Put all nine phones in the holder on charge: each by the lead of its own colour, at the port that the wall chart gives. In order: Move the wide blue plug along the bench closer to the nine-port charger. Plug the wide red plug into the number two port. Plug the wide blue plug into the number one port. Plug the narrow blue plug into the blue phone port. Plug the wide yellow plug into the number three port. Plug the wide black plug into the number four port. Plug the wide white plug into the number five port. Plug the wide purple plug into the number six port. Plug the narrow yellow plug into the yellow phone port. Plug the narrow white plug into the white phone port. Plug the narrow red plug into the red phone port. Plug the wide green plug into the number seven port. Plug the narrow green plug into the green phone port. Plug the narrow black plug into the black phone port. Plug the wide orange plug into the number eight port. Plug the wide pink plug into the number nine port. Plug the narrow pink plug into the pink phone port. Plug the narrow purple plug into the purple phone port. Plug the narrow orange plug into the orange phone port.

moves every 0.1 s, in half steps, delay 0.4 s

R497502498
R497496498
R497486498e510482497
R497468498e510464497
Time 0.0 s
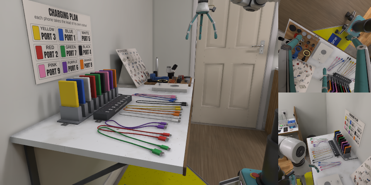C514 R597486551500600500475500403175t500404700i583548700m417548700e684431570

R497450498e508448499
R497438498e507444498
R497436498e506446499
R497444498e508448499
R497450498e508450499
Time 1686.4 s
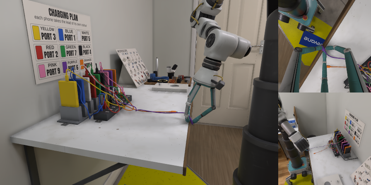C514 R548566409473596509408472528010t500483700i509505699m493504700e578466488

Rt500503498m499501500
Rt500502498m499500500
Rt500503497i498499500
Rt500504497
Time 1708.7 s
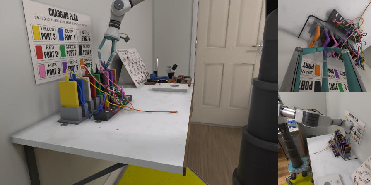C514 R454523489476595479483475405000t500491695i503504699m497504698e556414499

R508514499501514506500e509494504
R508514496508518506500
R506512495510516503500
R504512495510512497500
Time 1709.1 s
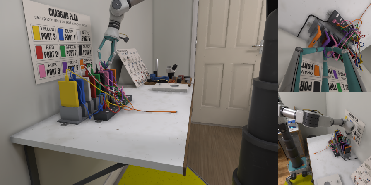C514 R454523489476594477484473405000t500491695i503504699m497504698e556415499

R503512500505502494500
R502512501498494493500
R503512502495490496500
R505512504494492498500
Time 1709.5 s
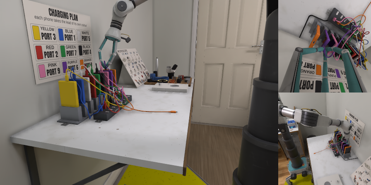C514 R454523489472595485476478406000t500491695i503504699m497504698e557412500

R506512502496494499500
hold
hold
R504512501
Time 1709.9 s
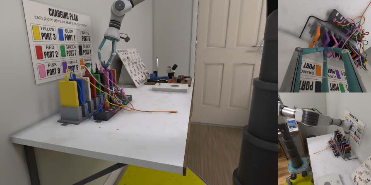C514 R454523489475595481480476405000t500491695i503504699m497504698e556413499

hold
hold
R503504502497500498500
R502496501494500498500
R500494500494500498500
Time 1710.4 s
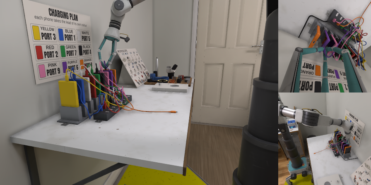C514 R454523489475595480481475405000t500491695i503504699m497504698e556413499

R501496496
hold
R504502495
R503508500498496499500
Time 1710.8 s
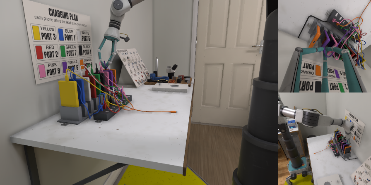C514 R453522489476595478480473406000t500491695i503503699m497504698e556414499

R504512501498492499500
R503514502497490498500
R505514504497490498500
R506514502494498501500
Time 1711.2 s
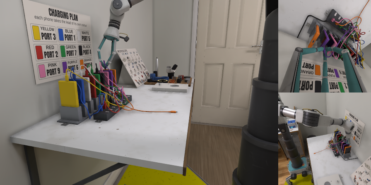C514 R453522488476594477481473406000t500491695i503504699m497504698e555414499

R508514503498506503500
R510512500502514507500e510494507
R510512497508518506500
R506510495510516503500
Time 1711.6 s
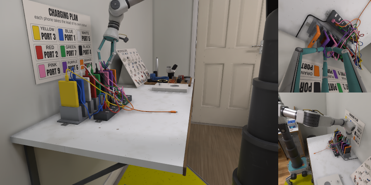C514 R453523488477594474485470406000t500491695i503504699m497504698e554416498

R504510495510512497500
R503510500505504494500
R503510502498494493500
R505510504495490496500
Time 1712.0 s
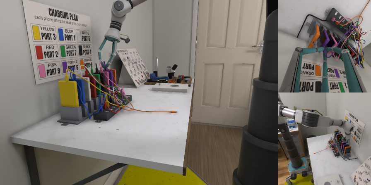C514 R454523488472594479478473406000t500491695i503504699m497504698e557413500

R505510504494490498500
hold
hold
hold
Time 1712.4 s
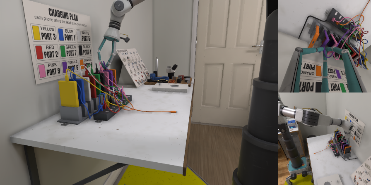C514 R453523488475595480478474406000t500491695i503504699m497504698e555413499

hold
R507514500498496499500
R507516500498492496500
R508520503495490496500
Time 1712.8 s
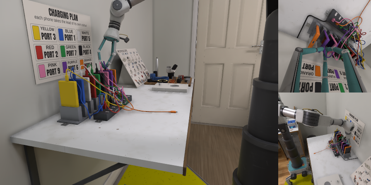C514 R453523488476594478480473406000t500491695i503504699m497504698e555414499

R508522506492490497500
R511522506493498500500
R512522504495506504500
R513520500502514507500
R512520497512518507500
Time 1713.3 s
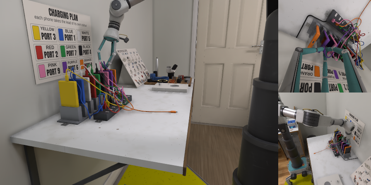C514 R453523488477594475484471406000t500492695i503504699m497504699e554416498

R509516492516516502500t500530487e497478500
R506512492514512495500
R504512498506502492500
R503512502499494492500
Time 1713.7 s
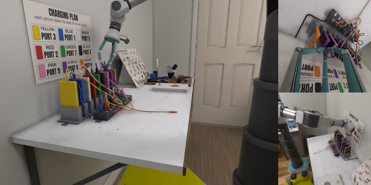C514 R454524488474593475481470407000t500493694i503505699m497505699e557415500

R506512505494490495500
R508512503491492498500
hold
hold
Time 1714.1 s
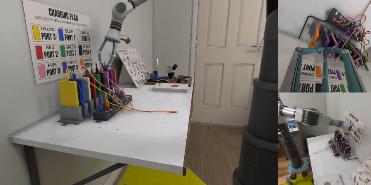C514 R454525488474595483476476406000t500493694i503505699m497505699e555412499

hold
hold
R506514502500496497500
R505516504
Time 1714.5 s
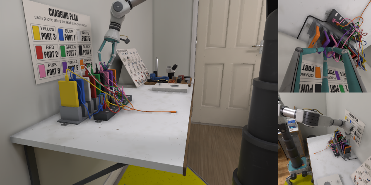C514 R454525488475594478480473406000t500493694i503505699m497505699e555414499

R505518504498494496500
R508520503497494498500
R509520504496498499500
R509520504496504502500
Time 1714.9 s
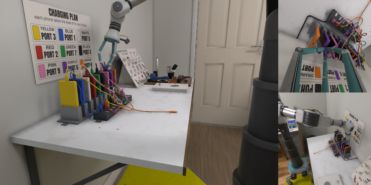C514 R454525488476594477481472406000t500493694i503505699m497505699e554415498

R510520503502508504500
R511520498506510505500
R510520497508508499500
R508518499508506496500
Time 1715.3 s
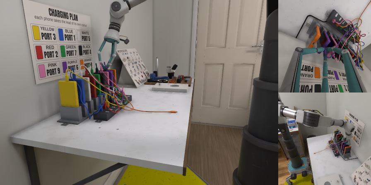C514 R454525489475594475482470406000t500493694i503505699m497505699e554416498

R506518502503502492500
R506520502499496494500
hold
R508520503497496498500
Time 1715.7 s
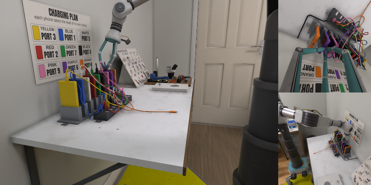C514 R454525488473594480479474406000t500493694i503505699m497505699e556414499

R508520503497498498500
hold
hold
hold
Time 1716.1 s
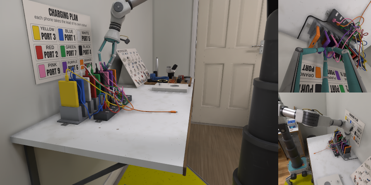C514 R454525488475594478480473406000t500493694i503505699m497505699e555415499

hold
R509520502
R509522502e489504492
hold
R509524502
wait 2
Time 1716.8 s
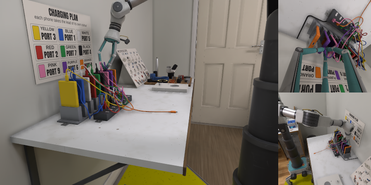C514 R454525489475594477480472406000t500493694i503505699m497505699e555415498

R509520502
R507516500
R506512502
R504508501
R504506501
R503502500
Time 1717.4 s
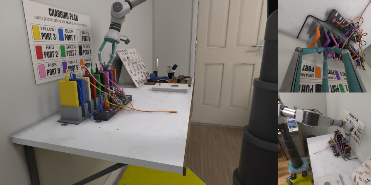C514 R454525488475594477480472406000t500493694i503505699m497505699e554414498

R503498500
R503496500
hold
hold
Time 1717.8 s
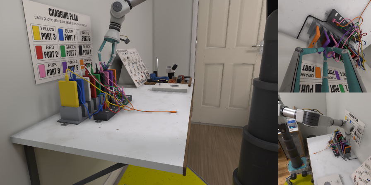C514 R454525488476594477480472406000t500493694i503505699m497505699e554414498

R503500500
hold
R503502500
hold
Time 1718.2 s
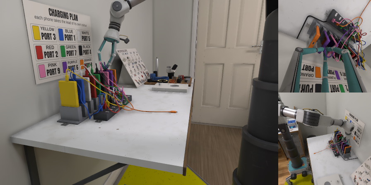C514 R454524488476594477480472406000t500492695i503504699m497504699e554414498

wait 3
R503504500
hold
hold
Rt500488500i512505500m487504501
hold
Rt500487500m488504501
Rt500493501m493503501
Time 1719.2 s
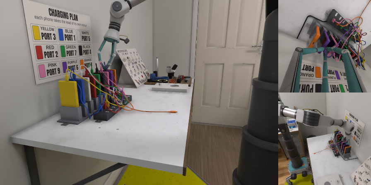C514 R454525488476594477480472406000t500492695i503504699m497505699e554414498

Rt500499503m498501500
Rt500501504
Rt500501503
hold
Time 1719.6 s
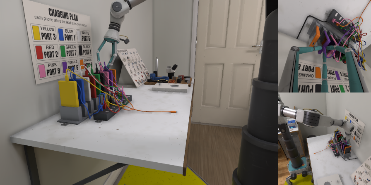C514 R454525488476594478480473406023t500479694i514509699m486508699e554414498

hold
hold
R503486500
R503472500
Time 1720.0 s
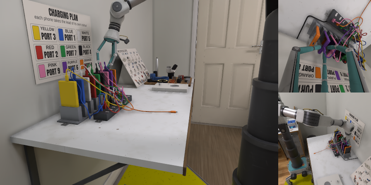C514 R454525488476594478480473406025t500479699i515509699m484509699e554414498

R504456501t500499501
R509448502e505472504
R514432505
R528420503501502498500
R554416488501508496500
R581422468503516492500e566448529
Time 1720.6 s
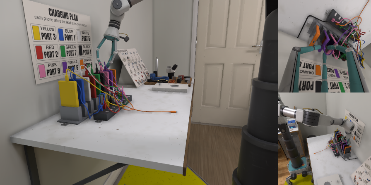C514 R454520488476594478480473406026t500478699i515509699m484509699e556411500

R601442448504526488500e570452527
R607464437505534484500e560460520
R600492433504538481500e539478512
R588514436504540481500e518500506
